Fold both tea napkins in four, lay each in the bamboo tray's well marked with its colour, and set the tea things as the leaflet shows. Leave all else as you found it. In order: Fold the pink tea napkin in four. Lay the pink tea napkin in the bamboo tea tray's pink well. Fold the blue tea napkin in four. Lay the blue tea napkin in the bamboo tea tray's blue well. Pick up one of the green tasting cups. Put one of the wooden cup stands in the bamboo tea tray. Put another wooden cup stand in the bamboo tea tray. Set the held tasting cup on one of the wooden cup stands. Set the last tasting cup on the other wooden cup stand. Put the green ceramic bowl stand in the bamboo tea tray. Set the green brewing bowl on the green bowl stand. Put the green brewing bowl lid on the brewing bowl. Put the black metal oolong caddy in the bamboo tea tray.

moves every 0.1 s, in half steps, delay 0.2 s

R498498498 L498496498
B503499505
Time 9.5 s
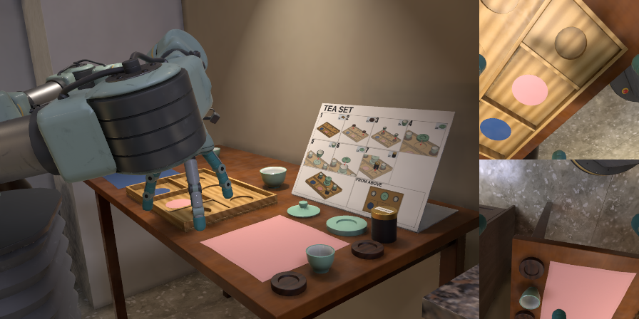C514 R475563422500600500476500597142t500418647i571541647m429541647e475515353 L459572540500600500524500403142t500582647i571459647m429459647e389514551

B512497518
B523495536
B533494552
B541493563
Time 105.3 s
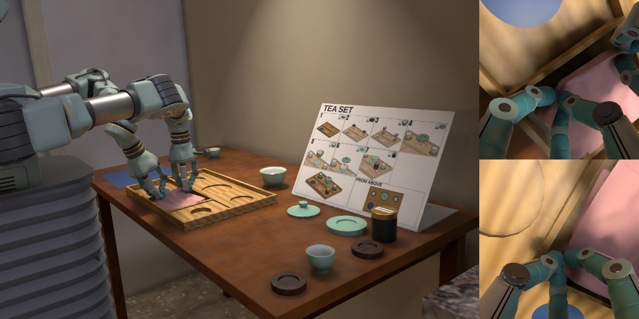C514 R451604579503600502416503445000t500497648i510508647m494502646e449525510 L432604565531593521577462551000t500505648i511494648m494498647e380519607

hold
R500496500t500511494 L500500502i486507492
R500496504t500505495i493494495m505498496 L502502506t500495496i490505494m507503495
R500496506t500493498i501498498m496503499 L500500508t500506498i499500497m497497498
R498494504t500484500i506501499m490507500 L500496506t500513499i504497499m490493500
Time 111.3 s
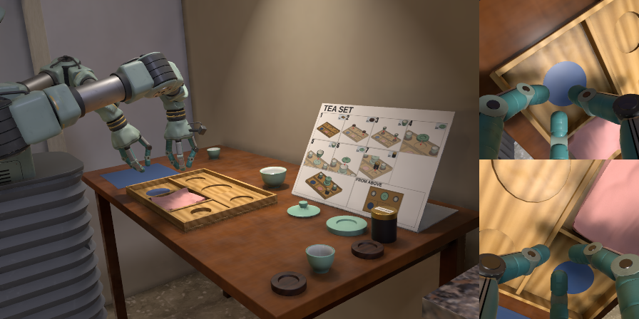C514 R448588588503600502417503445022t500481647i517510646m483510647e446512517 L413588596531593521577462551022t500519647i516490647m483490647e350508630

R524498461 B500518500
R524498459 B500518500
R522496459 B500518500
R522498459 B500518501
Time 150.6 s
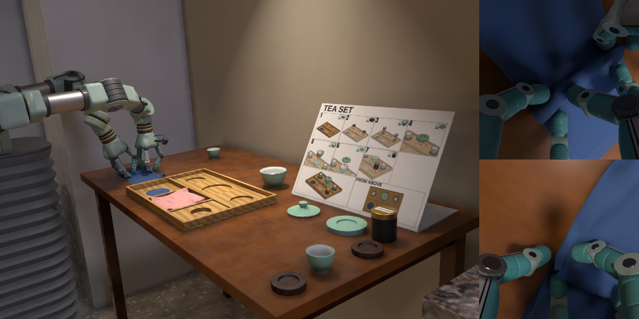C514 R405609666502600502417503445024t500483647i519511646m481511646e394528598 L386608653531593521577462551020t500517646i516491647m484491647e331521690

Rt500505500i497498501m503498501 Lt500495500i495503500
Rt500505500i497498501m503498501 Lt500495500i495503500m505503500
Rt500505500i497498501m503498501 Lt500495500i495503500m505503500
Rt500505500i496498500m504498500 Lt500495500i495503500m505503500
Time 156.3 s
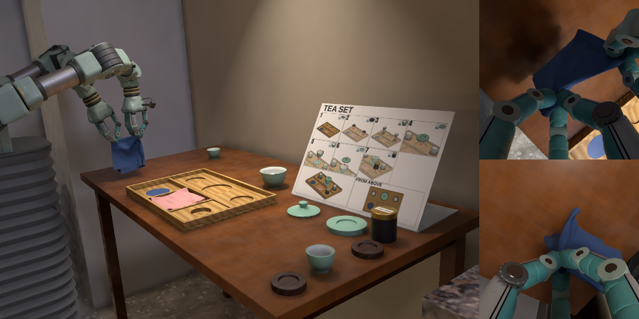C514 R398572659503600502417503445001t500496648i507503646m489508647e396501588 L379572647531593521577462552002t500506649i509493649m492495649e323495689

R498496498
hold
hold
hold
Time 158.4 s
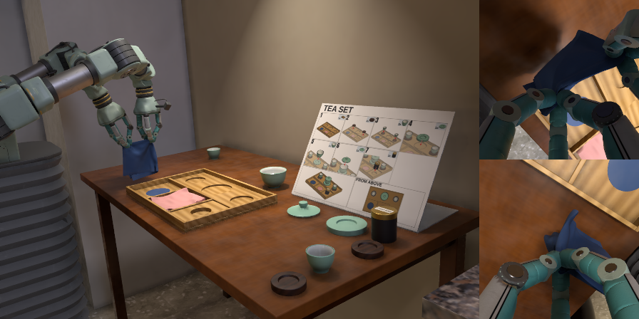C514 R416572631503600502417503445001t500496648i507503646m489508647e415501560 L397572618531593521577462552002t500506649i509493649m492495649e341495661

hold
hold
hold
hold
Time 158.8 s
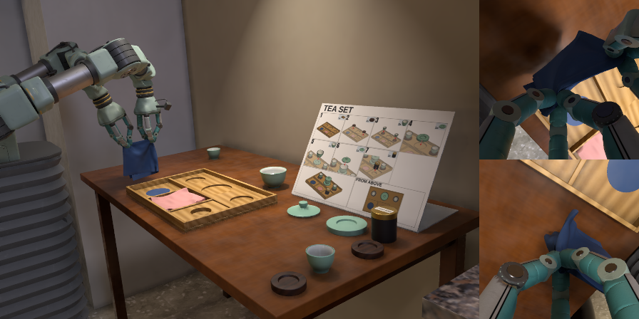C514 R417572630502600502417503445001t500496648i507503646m489508647e415501559 L398572617531593521577462552002t500506649i509493649m492495649e342495660

hold
hold
hold
hold
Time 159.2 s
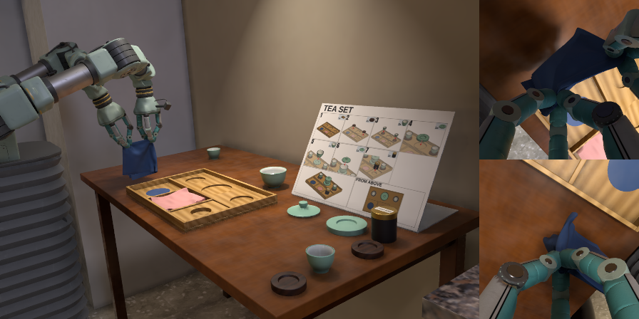C514 R417572630503600502417503445001t500496648i507503646m489508647e415501559 L398572618531593521577462552002t500506649i509493649m492495649e342495660

hold
hold
hold
hold
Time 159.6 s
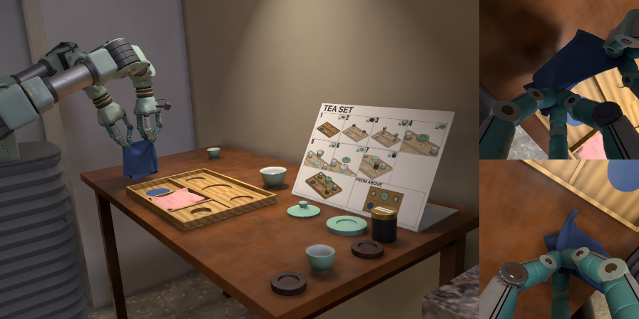C514 R417572630502600502417503445001t500496648i507503646m489508647e415501559 L398572618531593521577462552002t500506649i509493649m492495649e342495660

hold
hold
hold
hold
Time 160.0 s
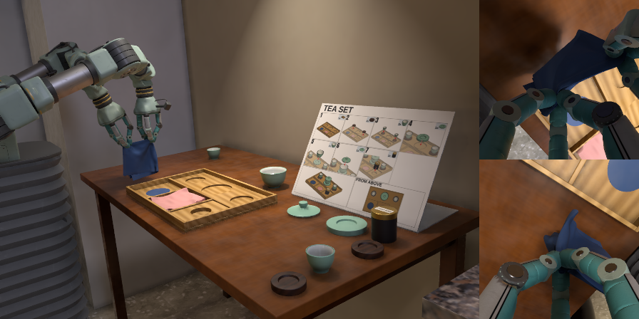C514 R417572630502600502417503445001t500496648i507503646m489508647e415501559 L398572618531593521577462552002t500506649i509493649m492495649e342495660

hold
hold
R498506498 L498506496
R498514498 L498514496
R500526496 L496526496
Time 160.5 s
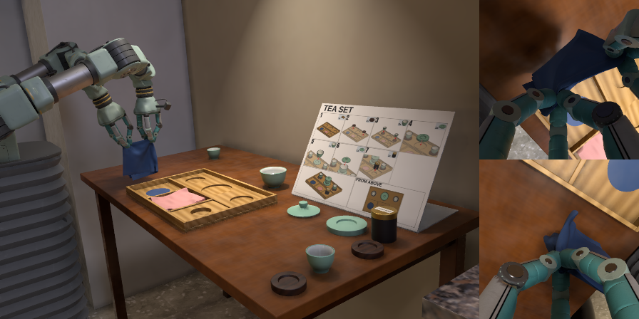C514 R417572630502600502417503445001t500496648i507503646m489508647e415501559 L398572618531593521577462552002t500506649i509493649m492495649e342495660

R502532496 L498532496
R504536492 L500536492
R505536488 L503534486
R507530482 L507528480
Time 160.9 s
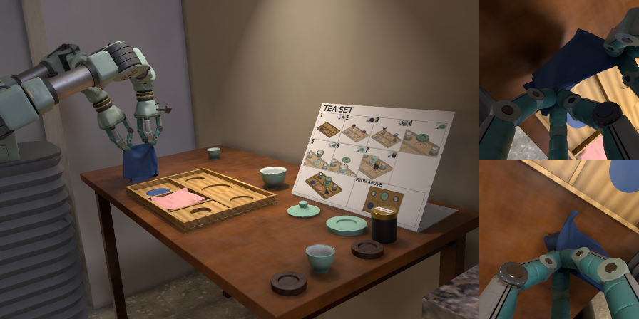C514 R417575630502600502417503445001t500496648i507503646m489508647e416503560 L398575617531593521577462552002t500506649i509493649m492495649e343497660

R511524477 L512522475
R516516471 L516514473
R518510467 L518508469
R520506465 L520506467
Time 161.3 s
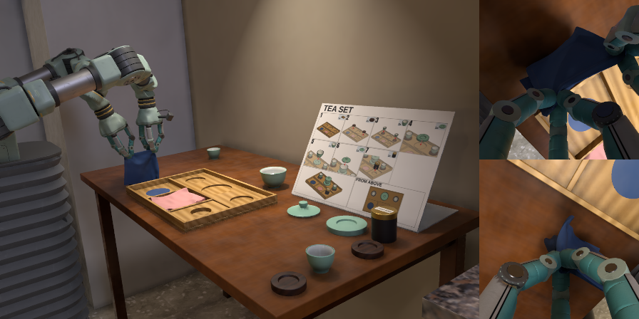C514 R418581628503600502417503445001t500496648i507503646m489508647e418506558 L399581615531593521577462552002t500506649i509493649m492495649e347501659

R522504463 L520504465
R522502463 L520504463
R520502463 L520502461
R520504465 L520504463
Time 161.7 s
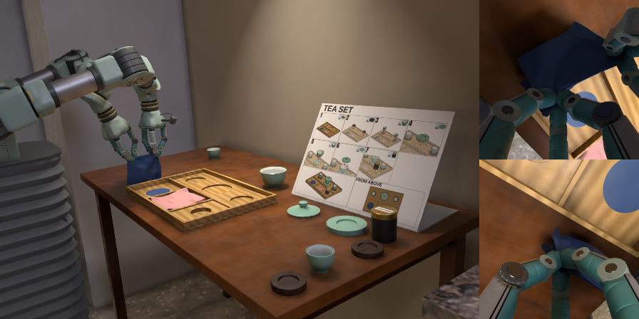C514 R422583623502600502417503445001t500496648i507503646m489508647e422506553 L402583610531593521577463552002t500506649i509493649m492495649e352503654

R520506465 L518506465
R520510467 L518510467
R518512467 L518512467
R518516469 L518514469
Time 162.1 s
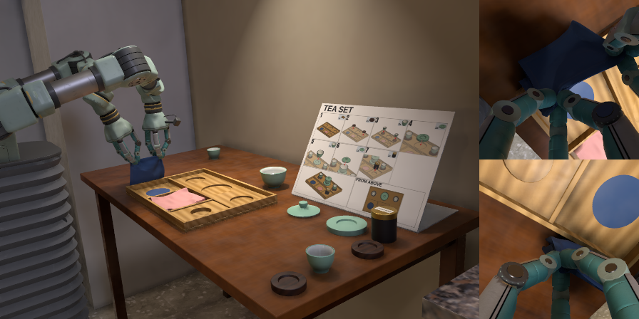C514 R426584617503600502417503445001t500496648i507503646m489508647e425506548 L406584604531593521577462552002t500506649i509493649m492495649e356504649

R518518469 L518516471
R516520469 L516518471
R516520471 L516520471
R516518471 L516520471
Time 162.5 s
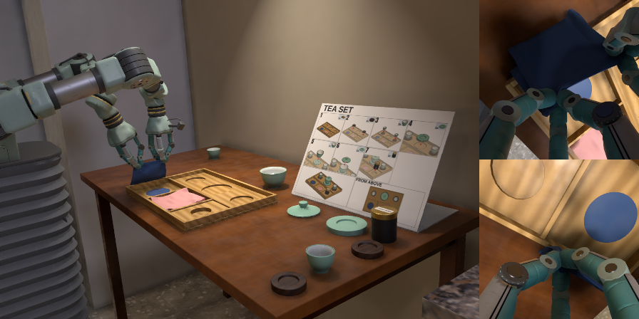C514 R429587612502600502417503445001t500496648i507503646m489508647e427508543 L410586599531593521577463552002t500506649i509493649m492495649e361506644

R516518471 L516518471
R516518471 L516518471
R516520471 L516520473
R516522473 L516520473
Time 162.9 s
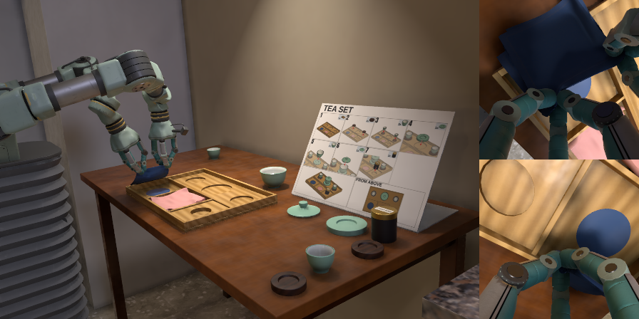C514 R432591607502600502417503445001t500496648i507503646m489508647e429509539 L413590594531593521577462552002t500506649i509493649m492495649e364510639

R516522473 L516520473
R514522473 L516520473
R514520473 L514522473
R514522473 L514522475
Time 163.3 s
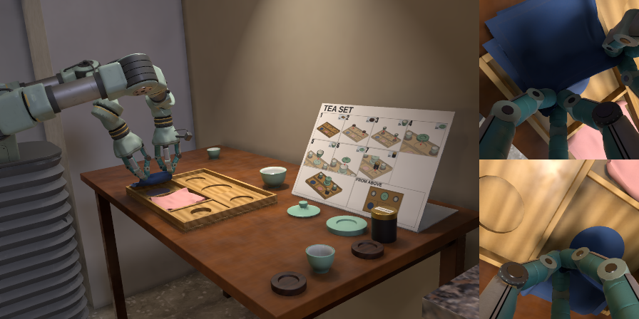C514 R436595602502600502417503445001t500496648i507503646m489508647e431512534 L416594589531593521577462552002t500506649i509493649m492495649e367513634

R514522475 L514522475
R514524475 L514522475
R514522475 L513522477
R514520475 L511520477
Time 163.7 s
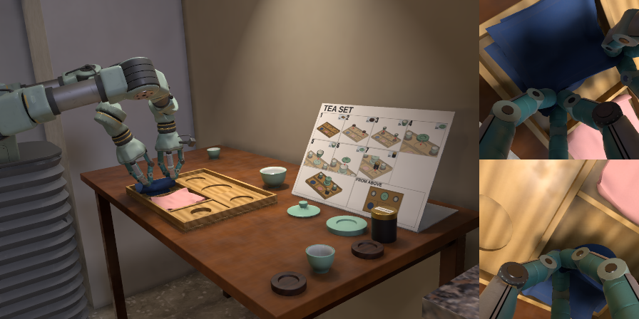C514 R438599597502600502417503445001t500496648i507503646m489508647e433514531 L419598585531593521577463552002t500506649i509493649m492495649e370517630

R511516477 L511516479
R509512483 L507512482
R505508488 L505506488
R502502494 L500504494
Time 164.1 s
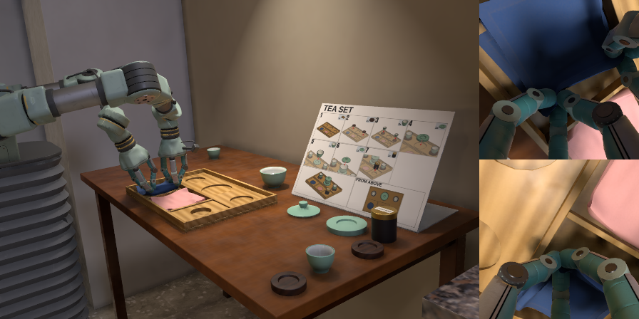C514 R441603593502600502417503445001t500496648i507503646m489508647e434516527 L422602581531593521577463552002t500506649i509493649m492495649e372520625

hold
hold
hold
hold
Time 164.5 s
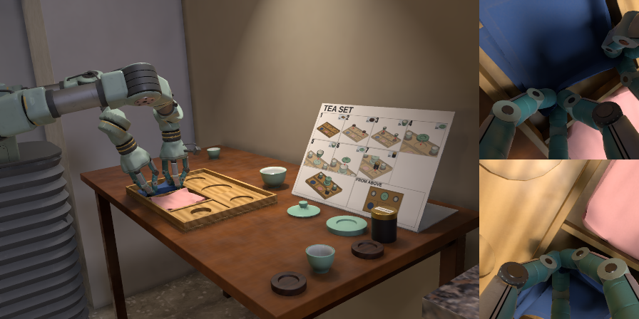C514 R442604592502600502417503445001t500496648i507503646m489508647e435517526 L423603579531593521577462552002t500506649i509493649m492495649e373522624

hold
L498496500
R498496502
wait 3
Ri491496495 Lt500488493
R498498498t500504496i495498497m507494495 L498498498t500494495i491507493m508506493
R498496496t500493499i503503500m500498498 L498496496t500505497i500502496m499500496
R500494494t500485500i509506501m495501499 L500494494t500512498i507497498m492496498
R502490494t500485500i510507501m494502500 L500490494t500512499i508496499m491495499
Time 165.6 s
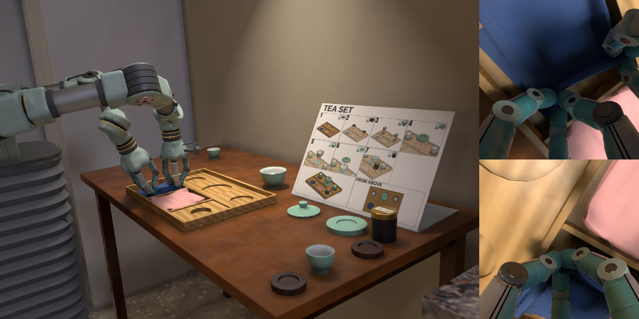C514 R442604592502600502417503445001t500496648i507503646m489508647e435517526 L423603579531593521577462552002t500507648i509494648m492495649e373522623

R502486492t500490500 L502486494t500510501i508496501m491495501
R502482494t500492500i503502500 L502482494t500503501i504498501m496497501
R500476494 L502476494m499499500
R500466496t500499500 L502466494t500499500
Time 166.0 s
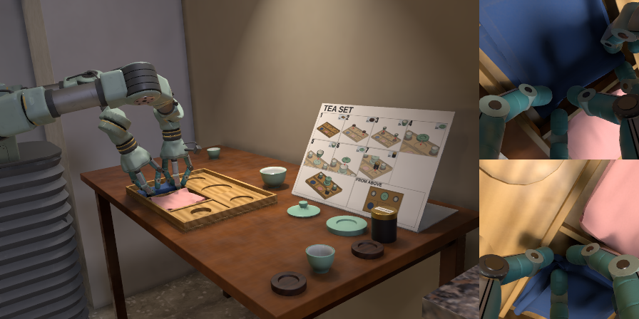C514 R443603591502600502417503445019t500483646i516509646m484509646e435517525 L423602578531593521577462552020t500519646i516491646m485491646e373521622

R500456496t500501500 L502456496
R500446496 L500446496i499500500
R498440496 L500440496
R498438496 L500438498
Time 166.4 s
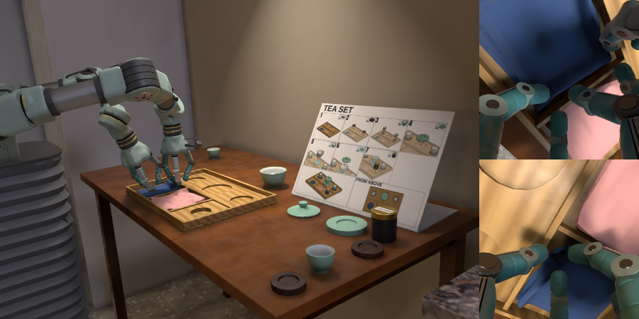C514 R444599590502600502417503445023t500480646i517509646m483510647e435514523 L424598577531593521577462552022t500519647i517490647m484490646e373518622

R498442498 L498444500
R498460500 L498460502
R498478500
hold
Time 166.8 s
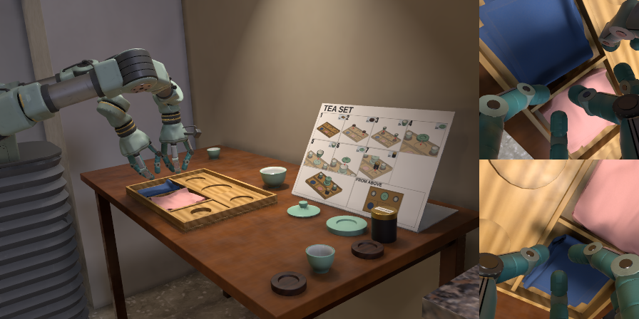C514 R444589589503600502417503445023t500480646i517509646m483510647e434508522 L425588576531593521577462552022t500519647i516490647m484490646e372512621

hold
hold
hold
hold
L496498502 B500500498
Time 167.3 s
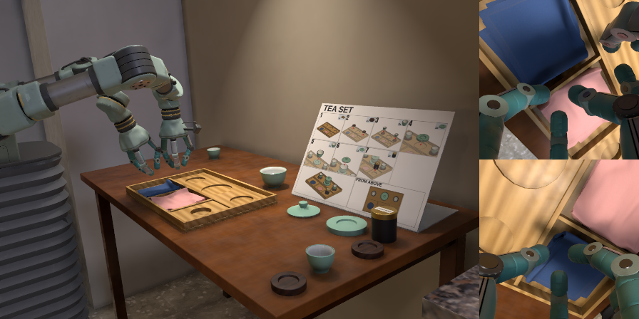C514 R444587589502600502417503445023t500480646i517509646m483510647e433507521 L425586577531593521577462552022t500519647i516490647m484490646e371510622

L494498504 B501500497
L494498508500498500500 B501500495
L493498510500496500500 B501501494
L491496513 B501501492
L489496515500496500500 B502501490
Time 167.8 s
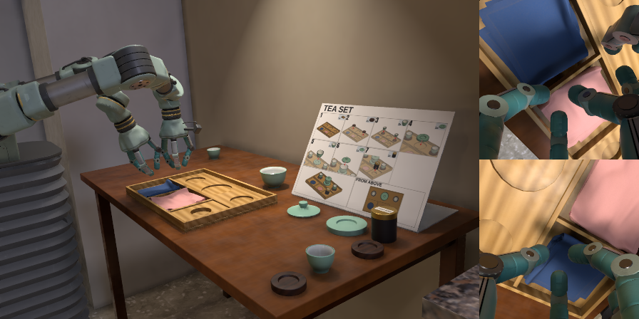C514 R445587588502600502416503445023t500480646i517509646m483510647e433507520 L425586576531593521577462551022t500519647i516490647m484490646e372510622

L489496517500494500500 B502501489
L489498517500494500500 B502501487
L487498521500492500500 B503502486
L485498523500492500500 B503502484
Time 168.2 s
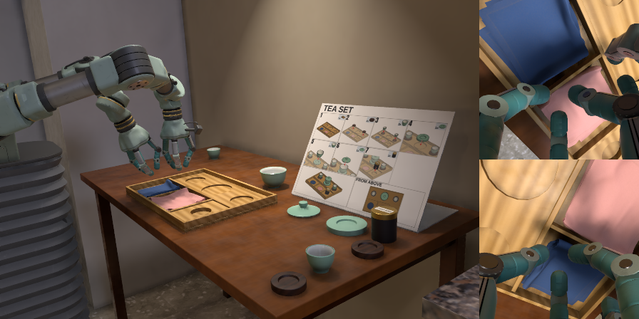C514 R446587585502600502415503448023t500480646i517509646m483510647e433507518 L425586576531593521577463551022t500519647i516490647m484490646e374510622

L484498527500492500500 B503502483
L484498529500492500500 B503501482
R496496500 L484496529500492500500 B504502481
L482496529500490500500 B504502480
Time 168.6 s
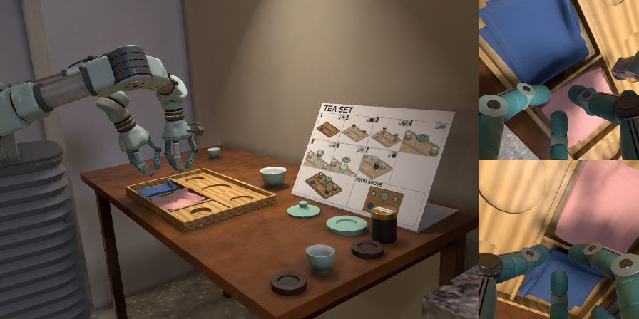C514 R448587580503600502412503452023t500480646i517509646m483510647e432507514 L425586576531593521577463551022t500519647i516490647m484490646e377509624

L482496531500490500500 B504502478
L480498535500488500500 B504502477
L480498535500488500500 B504503477
L480498537500488500500 B505503476
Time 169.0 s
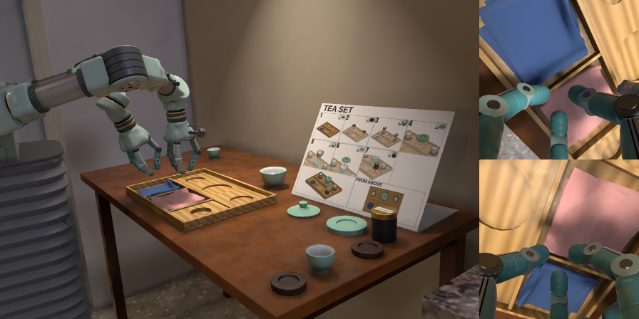C514 R451586573503600502410503457023t500480646i517509646m483510647e431507508 L425586576531593520578463551022t500519647i516490647m484490646e381508625

L480496539500488500500 B505502476
L480498537500488500500 B505502475
L480498537500488500500 B504503475
L478498537500488500500 B505503474
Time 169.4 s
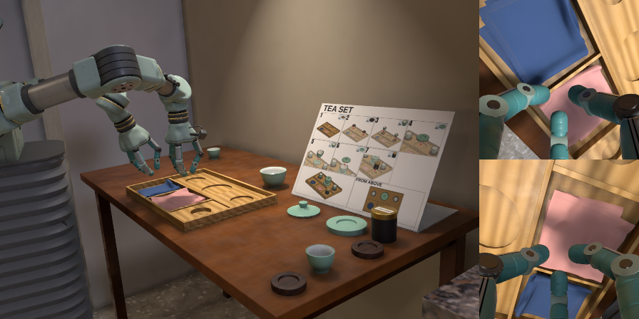C514 R454586565503600501407503463023t500480646i517509646m483510647e429506502 L425586576531593521577463551022t500519647i516490647m484490646e386508627

L478496541500488500500 B505503474
L478496541500488500500 B505502474
L480498541500486500500e490492527 B505503474
L478498539500486500500 B505503474
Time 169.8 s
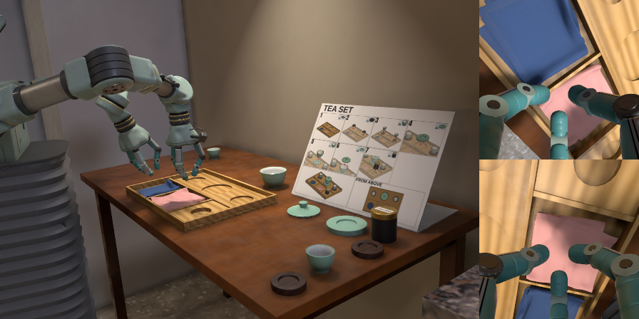C514 R455586556503600501405503470023t500480646i517509646m483510647e426506495 L425586576531593520578463551022t500519647i516490647m484490646e391507628

L478498539500486500500 B505503474
L478498541500488500500 B504502474
L480496539500488500500 B504502475
L480498537502488500500 B504502475
